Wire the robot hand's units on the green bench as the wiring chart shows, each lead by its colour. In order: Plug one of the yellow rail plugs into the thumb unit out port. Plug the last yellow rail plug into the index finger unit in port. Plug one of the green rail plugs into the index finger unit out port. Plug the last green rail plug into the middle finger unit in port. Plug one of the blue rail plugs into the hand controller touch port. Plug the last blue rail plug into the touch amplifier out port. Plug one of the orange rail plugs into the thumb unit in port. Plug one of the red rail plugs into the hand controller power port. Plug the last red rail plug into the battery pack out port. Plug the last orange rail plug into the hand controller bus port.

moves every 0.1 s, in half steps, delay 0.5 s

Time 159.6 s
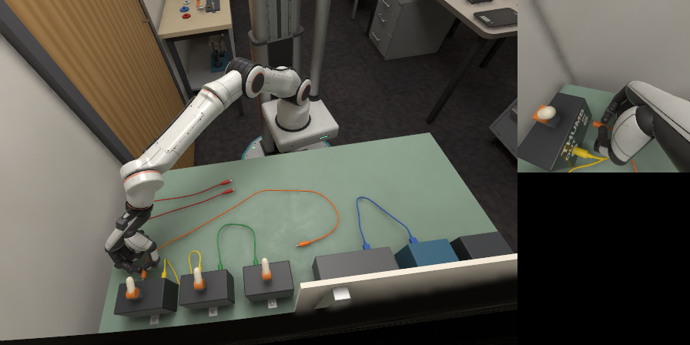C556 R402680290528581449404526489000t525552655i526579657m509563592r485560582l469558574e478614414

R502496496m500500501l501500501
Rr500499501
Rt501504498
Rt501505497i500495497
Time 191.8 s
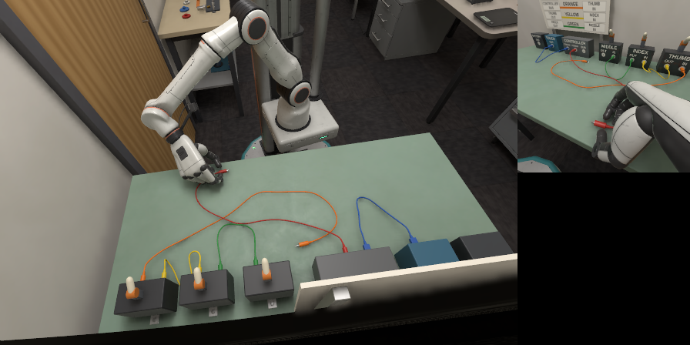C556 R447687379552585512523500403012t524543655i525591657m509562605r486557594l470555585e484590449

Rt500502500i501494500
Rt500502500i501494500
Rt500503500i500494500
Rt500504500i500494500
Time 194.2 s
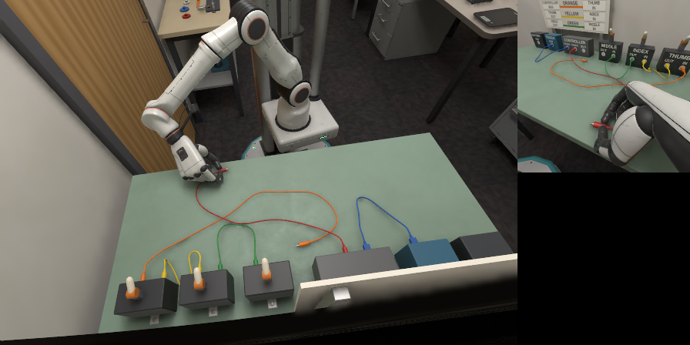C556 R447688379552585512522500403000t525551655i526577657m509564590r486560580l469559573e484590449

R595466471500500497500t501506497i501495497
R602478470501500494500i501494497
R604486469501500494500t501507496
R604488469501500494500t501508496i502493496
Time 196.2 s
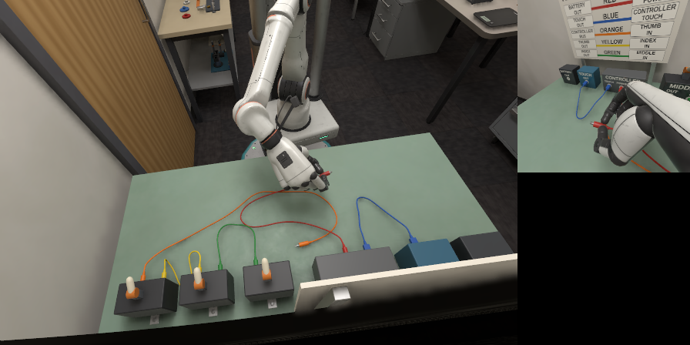C556 R540662353562577516523501403000t525551655i526577657m509564589r485561580l469559572e520580468

R586434517
R586436517
R586434517
R585436515
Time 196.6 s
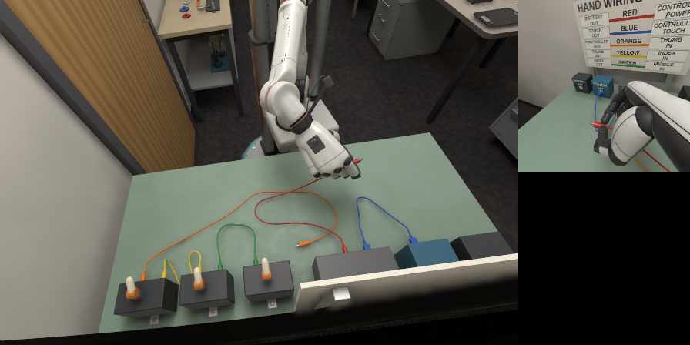C556 R559649356562577515523501403000t525551655i526577657m509564589r485561580l469559572e522580479

R586436517
R586436517
R586436517500504497500
R584438517500510497500
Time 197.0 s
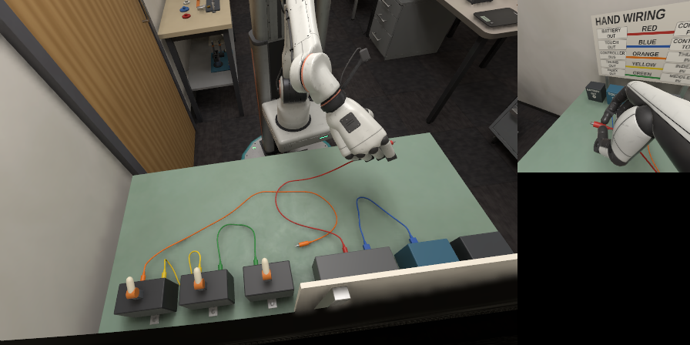C556 R579635360562577515522501403000t525551655i526577657m509564589r485561580l469559572e520581485

R578444516499518498500
R568450516499526498500
R560462513499528498500
R556486508499530498500
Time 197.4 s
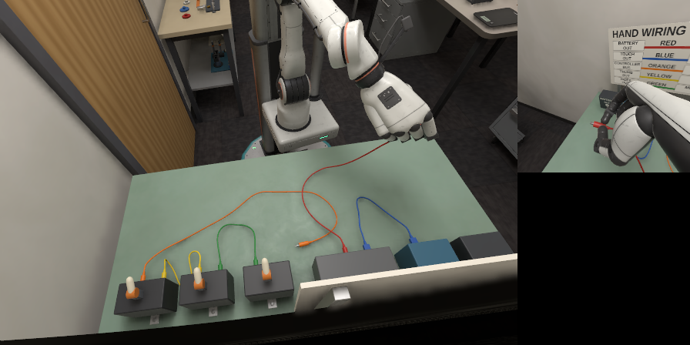C556 R598622363562577514521501402000t525551655i526577657m509564589r485561580l469559572e516581485

R554508502500532500500
R548524502500532500500
R530546496501536502500
R512568490503540503500
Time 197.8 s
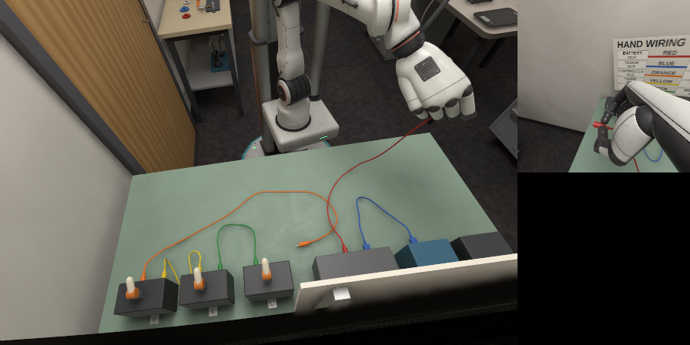C556 R613612366563578503505500400000t525551655i526577657m509564589r485561580l469559572e512581484

R505582488501544504500
R501596486502552506500
R503604485504560505500
R503608482504564505500
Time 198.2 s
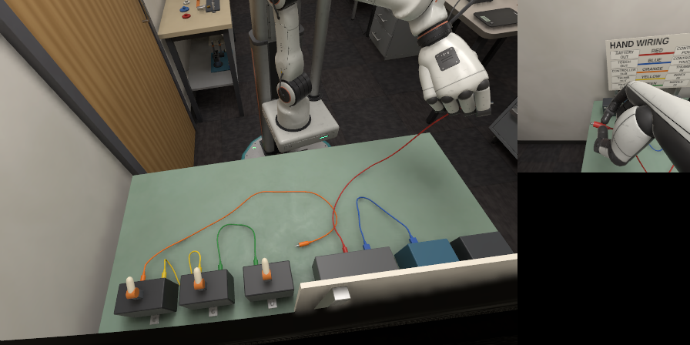C556 R623617365561578487479500402000t525551655i526577657m509564589r485561580l469559572e512580478

R502606477505562506500
R502604467505560506500
R501596455507558505500
R500584438507556505500
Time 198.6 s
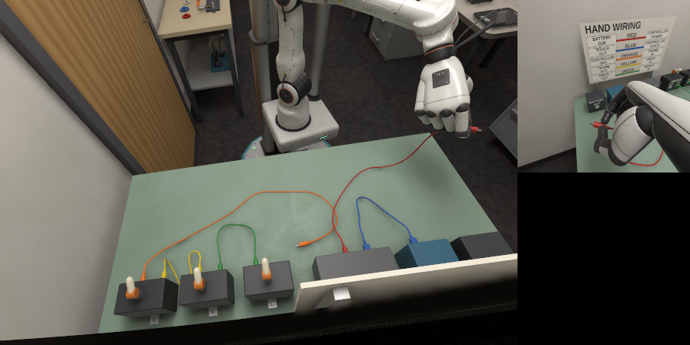C556 R624637362550580468445501417000t525551655i526577657m509564589r485561580l469559572e520580470

R497570424505552503500
R497558414504546502500
R497550409506538501500
R499544408503530500500
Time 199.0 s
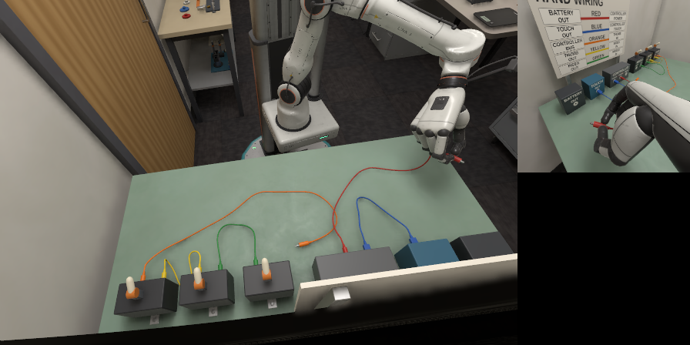C556 R624658354529583452414500449000t525551655i526577657m509564589r485561580l469559572e544584457

R499538410500522500500
R500528425
R500518440499502498500
R501508460
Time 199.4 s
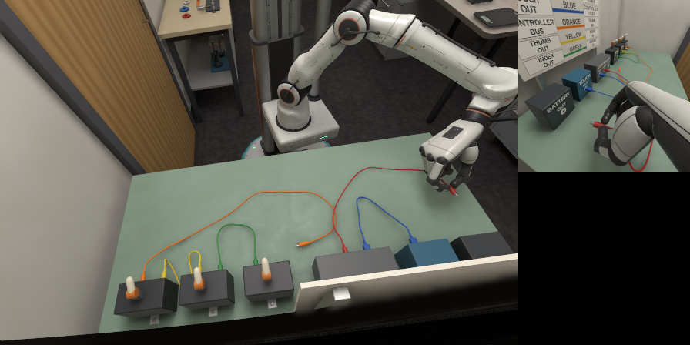C556 R623672336509585449402500482000t525551655i526577657m509564589r485561580l469559572e565598438

R501502476
R501498489
Rt500506497i501495498
Rt500504498i501497499
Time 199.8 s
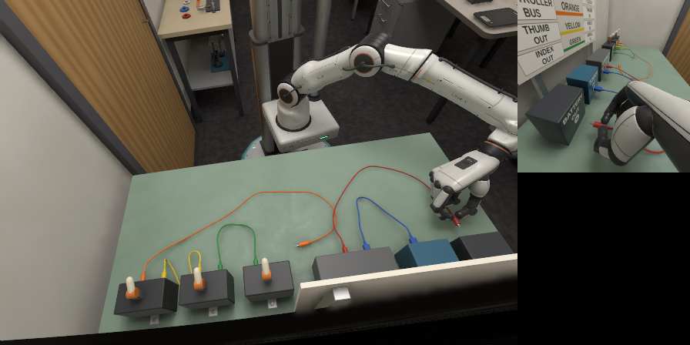C556 R623679319503586449400499493000t525551655i526577657m509564589r485561580l469559572e574613425

Rm500500501r500500501l501500501
Rm500499502r500499501
Rm500499503r500499502l501499502
R496496501
